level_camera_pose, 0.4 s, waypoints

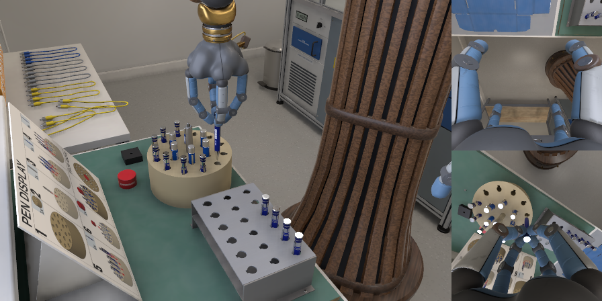R -14 444 805, 0 100 0, 19 0 -98, 9, tips 0 -14 178, 14 0 178, 0 15 178, -14 0 178. L 395 334 382, 0 100 0, -95 0 32, 195, tips 0 110 179, 110 0 179, 0 -110 179, -110 0 179. Camera 1482, 1 56 83, 100 -1 0
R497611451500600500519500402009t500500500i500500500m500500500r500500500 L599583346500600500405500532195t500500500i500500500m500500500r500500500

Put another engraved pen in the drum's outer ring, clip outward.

R496620451500600500519500402000t500506497i489500494m500490495r511500494 L599583345
